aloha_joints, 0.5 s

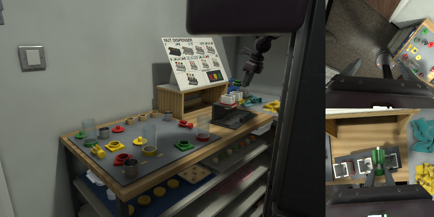R joints -60 35 80 66 -76 -11 36, 10 -729 188, 27 -13 -95, -46 -89 -1, 27. L joints 127 34 -119 90 -84 30 141, 519 201 458, 0 0 -100, 0 -100 0, 110. Torso joints 939. Base. Camera 27 487 411, 33 -90 -30, -94 -34 -1
[2.221, 0.590, -2.076, 1.579, -1.460, 0.526, 2.452, 1.00, -1.043, 0.603, 1.390, 1.157, -1.319, -0.199, 0.627, 0.24, 0.939, 0.000, 0.000, 0.000]

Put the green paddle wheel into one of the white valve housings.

[2.221, 0.592, -2.077, 1.579, -1.460, 0.526, 2.451, 1.00, -1.069, 0.760, 1.333, 0.803, -1.287, -0.056, 0.372, 0.14, 0.939, 0.000, 0.000, 0.000]
